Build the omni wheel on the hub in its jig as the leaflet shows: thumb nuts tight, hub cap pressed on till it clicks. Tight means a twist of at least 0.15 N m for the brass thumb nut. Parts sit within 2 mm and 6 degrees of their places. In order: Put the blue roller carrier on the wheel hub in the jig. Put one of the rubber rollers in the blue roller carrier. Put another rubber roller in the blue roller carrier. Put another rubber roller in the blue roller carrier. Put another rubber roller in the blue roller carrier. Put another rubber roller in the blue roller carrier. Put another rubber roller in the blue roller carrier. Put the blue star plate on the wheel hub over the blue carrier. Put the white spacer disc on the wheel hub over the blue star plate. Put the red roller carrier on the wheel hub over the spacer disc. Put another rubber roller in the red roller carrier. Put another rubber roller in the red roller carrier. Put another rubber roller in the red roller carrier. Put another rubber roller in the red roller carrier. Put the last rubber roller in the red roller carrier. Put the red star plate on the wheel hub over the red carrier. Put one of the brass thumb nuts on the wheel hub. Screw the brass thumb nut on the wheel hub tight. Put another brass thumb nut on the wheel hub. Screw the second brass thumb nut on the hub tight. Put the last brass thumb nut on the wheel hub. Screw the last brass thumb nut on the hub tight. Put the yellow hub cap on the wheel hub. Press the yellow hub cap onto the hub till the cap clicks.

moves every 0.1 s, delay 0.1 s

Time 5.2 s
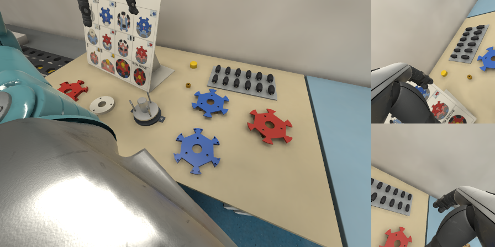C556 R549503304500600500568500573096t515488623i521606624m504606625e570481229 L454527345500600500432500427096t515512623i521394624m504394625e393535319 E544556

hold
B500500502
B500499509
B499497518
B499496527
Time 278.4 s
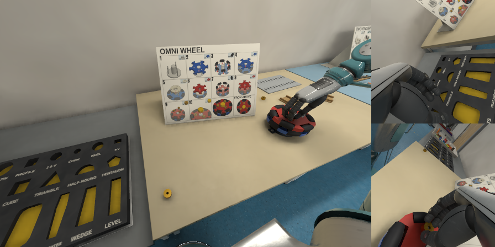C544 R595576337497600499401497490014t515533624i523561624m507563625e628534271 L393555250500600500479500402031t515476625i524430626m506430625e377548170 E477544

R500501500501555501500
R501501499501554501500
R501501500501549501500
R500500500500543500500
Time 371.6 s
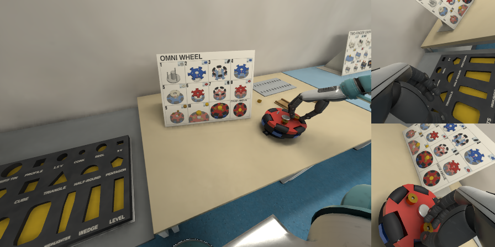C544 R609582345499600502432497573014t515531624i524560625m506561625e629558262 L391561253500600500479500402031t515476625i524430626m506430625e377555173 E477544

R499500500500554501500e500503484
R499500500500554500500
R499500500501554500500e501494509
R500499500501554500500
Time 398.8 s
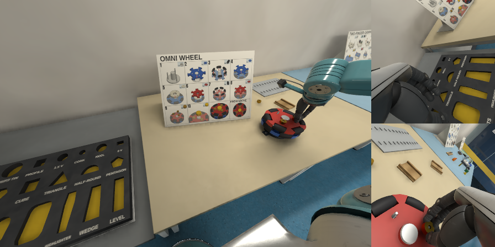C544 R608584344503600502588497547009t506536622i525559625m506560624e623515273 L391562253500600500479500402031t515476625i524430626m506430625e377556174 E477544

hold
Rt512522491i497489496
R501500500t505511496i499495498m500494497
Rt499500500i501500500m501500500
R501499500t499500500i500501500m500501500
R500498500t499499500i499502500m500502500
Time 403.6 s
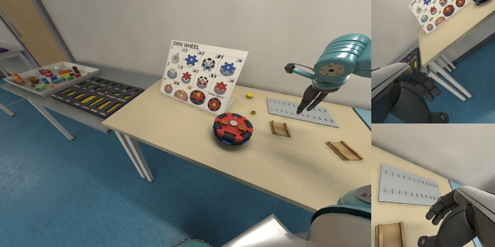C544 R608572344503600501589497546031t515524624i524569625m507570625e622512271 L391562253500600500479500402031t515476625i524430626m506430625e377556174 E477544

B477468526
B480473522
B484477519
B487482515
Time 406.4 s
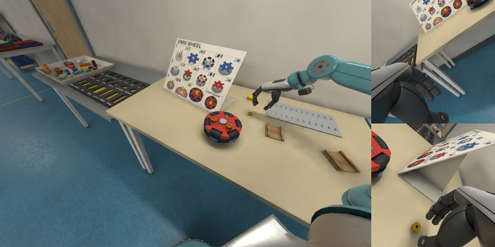C544 R583586370497600502432497573031t515524624i524569625m507570625e623538285 L391562253500600500479500402031t515476625i524430626m506430625e377556174 E477544

R496503504
hold
hold
hold
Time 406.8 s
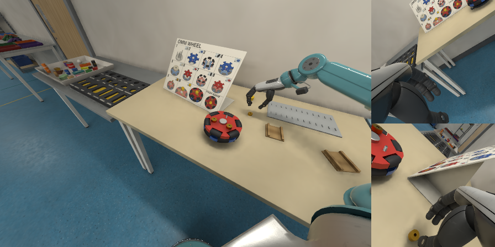C544 R580588372497600502420497560031t515524624i524569625m507570625e620546291 L391562253500600500479500402031t515476625i524430626m506430625e377556174 E477544

R500511501500503500500e501505499 Le498505504
R499522501500505500500e502505498
R499528502500504500500e502503498
R499523502500503500500
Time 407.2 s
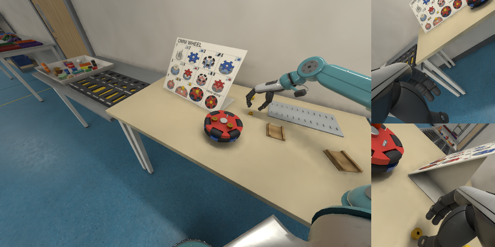C544 R580590372497600502422497562031t515524624i524569625m507570625e621546290 L391561253500600500479500402031t515476625i524430626m506430625e377557174 E477544

R500519500
R500515500500500500500
R500509500
hold
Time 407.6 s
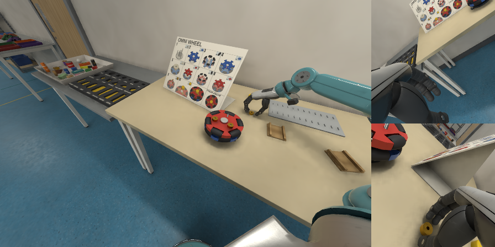C544 R580599372497600502424497565031t515524624i524569625m507570625e621546289 L392560252500600500479500402031t515476625i524430626m506430625e377556174 E477544

hold
hold
Rt500505500i500495500m500495500
Rt500511500i500490500m500490500
Rt501502500i500499500m500500501
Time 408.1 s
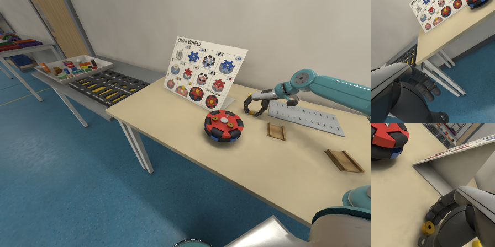C544 R580599372498600502424497565027t515525624i524567625m507567625e621546290 L392560253500600500479500402031t515476625i524430626m506430625e377556174 E477544

Rt501506499i500498500m500499500
Rt501510498i499496499m500497499
Rt501511498m499493498
Rt501509498
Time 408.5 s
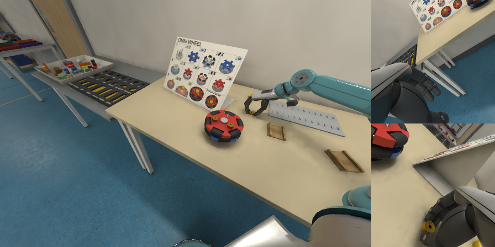C544 R580599372498600502424497564017t515531624i524563625m507564625e621546290 L392560252500600500479500402031t515476625i524430626m506430625e377556174 E477544

Rt501509498i500495499
R500495500
R500484500
R496470498i499494498m500496499
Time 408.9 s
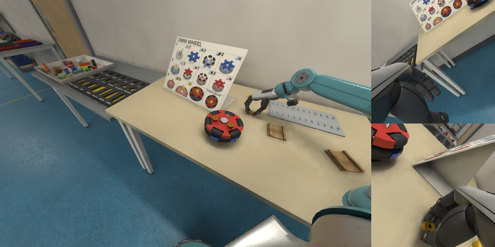C544 R580599372498600502424497564014t515534624i524562625m506562625e621546289 L392560252500600500479500402031t515476625i524430626m506430625e377556174 E477544

R489461492
R479462486500498500500
R469472481500493500500
R467482481500484501500
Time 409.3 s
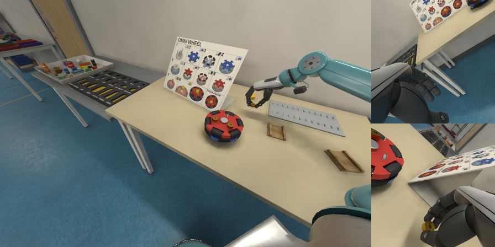C544 R574584368498600503422497563013t515533624i524562625m506561625e622542288 L392560253500600500479500402031t515476625i524430626m506430625e377556174 E477544

R474489485500473500500
R482493490499466500500
R485495492499463500500
R486496493499462501500
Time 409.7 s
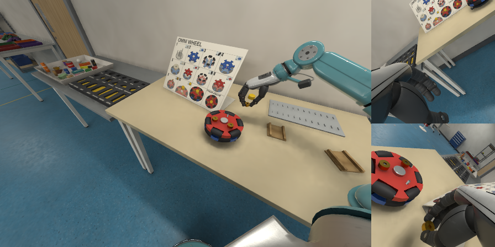C544 R564579362497600501404497529013t515533624i524562625m506561625e618547293 L391560252500600500479500402031t515476625i524430626m506430625e377556174 E477544

R487495493500462500500t501509497i498494498
R487496493500463500500
R488496493500463500500
R488496494500462500500e470495526
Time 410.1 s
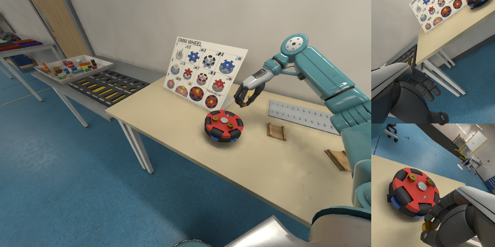C544 R558577359496600500403496476013t515533624i524562625m506561625e607554306 L392560252500600500479500402031t515476625i524430626m506430625e377556174 E477544

R488496494500462499500e473485523
R488496494500464499500e478477518
R489497494500468500500e484471514
R490498495500471500500e486466510
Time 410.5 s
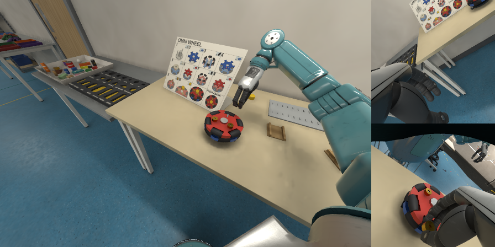C544 R554576356497600498429497430013t515533624i523562625m506561625e596550315 L391560253500600500479500402031t515476625i524430626m506430625e377556174 E477544

R491498495500471499500e485463509
R490498494500470499500e481462508 Le500499499
R489499494500468500500e478464507
R488498493500466500500e474463505
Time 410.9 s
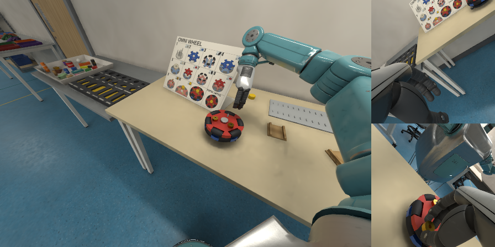C544 R550574354498600497459497409013t515533624i523562625m506561625e589535319 L392560252500600500479500402031t515476625i524430626m506430625e377555174 E477544

R488500491500464499500e472467505
R486500491500463499500
R485504491499466500500
R486508492500472500500
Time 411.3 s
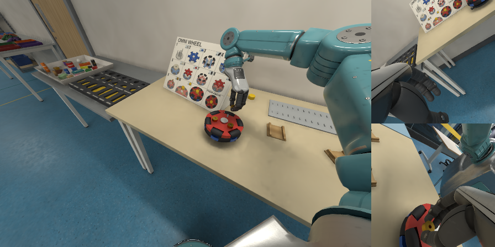C544 R544574350500600497515497401013t515533624i523562625m506561625e579522321 L391560253500600500479500402031t515476625i524430626m506430625e377555174 E477544

R490509494500481500500
R495505497
hold
hold
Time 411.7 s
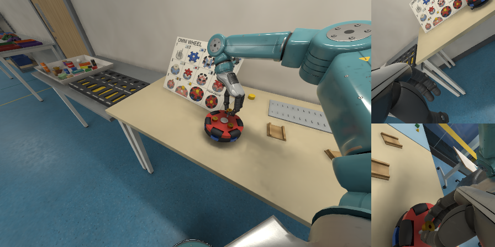C544 R540577348501600497537497407013t515533624i523562625m506561625e574521322 L391560253500600500479500402031t515476625i524430626m506430625e377555174 E477544

R500500499500500500500
hold
R500500500
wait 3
Rt500510497m501497499e495493499
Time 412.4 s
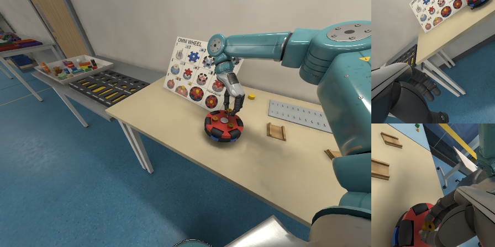C544 R540577348501600497537497407013t515533624i523562625m506561625e574522322 L391560253500600500479500402031t515476625i524430626m506430625e377555174 E477544

Re495492499
R499500501
hold
R500500500
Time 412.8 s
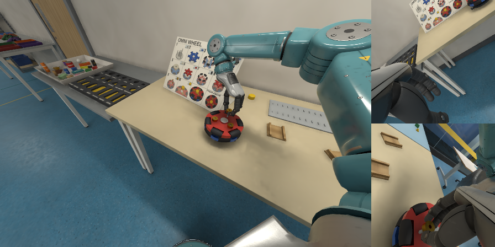C544 R540577348501600497537497407013t514533624i523562625m507562625e574521322 L391560253500600500479500402031t515476625i524430626m506430625e377555174 E477544

Re497495499
R500502500499500499500
R500504500498500499500
R500504500
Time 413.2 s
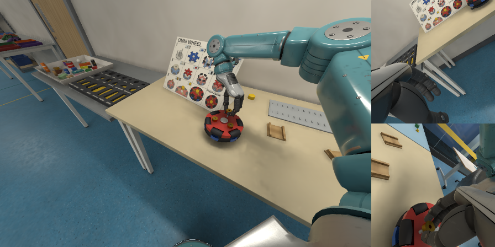C544 R540578348501600496537496407013t514533624i523562625m507562625e573521322 L391560253500600500479500402031t515476625i524430626m506430625e377555174 E477544

R500503500
R500503500e498497500
R500504500e499498500
R500504500
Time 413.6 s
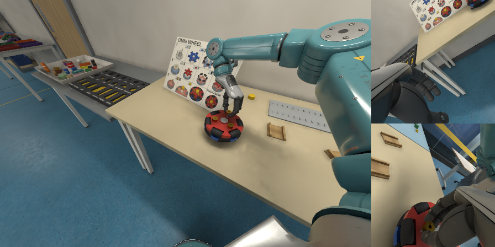C544 R540579348502600495537495407013t514533624i523562625m507562625e572521322 L392560252500600500479500402031t515476625i524430626m506430625e377555174 E477544

R500504500t502510498
R500503500
R500504499
hold
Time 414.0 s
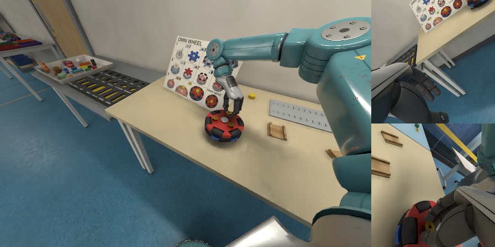C544 R540580348502600495537495407014t514533624i523562625m507562625e572521322 L392559252500600500479500402031t515476625i524430626m506430625e377555174 E477544

hold
R501500499501521500500
R501500499502542500500e523503494
R501500499501552500500
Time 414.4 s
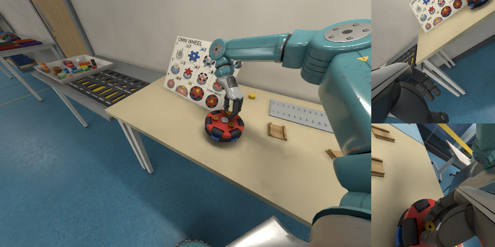C544 R541580348501600496528496404013t514533624i524562625m507562625e574521322 L392559252500600500479500402031t515476625i524430626m506430625e377555174 E477544

R501500499500553500500t503511497e540513488
R501501499500554500500 Le500501500
R501500499500554500500e548516477
R501499498500554500500 Le501496498
